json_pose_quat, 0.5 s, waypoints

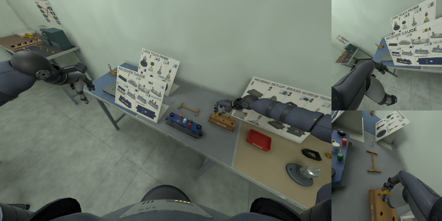R 589 -349 106, 0 0 -100, 92 39 0, 7, tips 15 36 124, 24 56 126, 6 60 125, -10 40 58, -21 40 53. L 519 359 333, 0 0 -100, -99 -17 0, 73, tips 15 -3 125, 24 -91 126, 6 -91 126, -10 -40 66, -21 -39 59. Base. Head 0 50. Camera 128 0 679, 64 0 -77, 0 -100 0
{"right": {"position": [0.589, -0.349, 0.106], "rotation": [0.002, 0.550, 0.835, -0.001], "gripper": 0.007, "thumb": [0.015, 0.036, 0.124], "index": [0.024, 0.056, 0.126], "middle": [0.006, 0.060, 0.125], "ring": [-0.010, 0.040, 0.058], "little": [-0.021, 0.040, 0.053]}, "left": {"position": [0.519, 0.359, 0.333], "rotation": [0.002, 0.765, -0.644, 0.001], "gripper": 0.073, "thumb": [0.015, -0.003, 0.125], "index": [0.024, -0.091, 0.126], "middle": [0.006, -0.091, 0.126], "ring": [-0.010, -0.040, 0.066], "little": [-0.021, -0.039, 0.059]}, "base": [0.000, 0.000, 0.000], "head": [-0.001, 0.871]}

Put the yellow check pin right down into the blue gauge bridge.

{"right": {"position": [0.580, -0.282, 0.169], "rotation": [0.004, 0.493, 0.870, 0.000], "gripper": 0.000, "thumb": [0.017, 0.047, 0.121], "index": [0.022, 0.050, 0.123], "middle": [0.006, 0.054, 0.123], "ring": [-0.011, 0.042, 0.056], "little": [-0.021, 0.042, 0.051]}, "left": {"position": [0.518, 0.360, 0.333], "index": [0.024, -0.092, 0.126], "middle": [0.006, -0.092, 0.126]}}
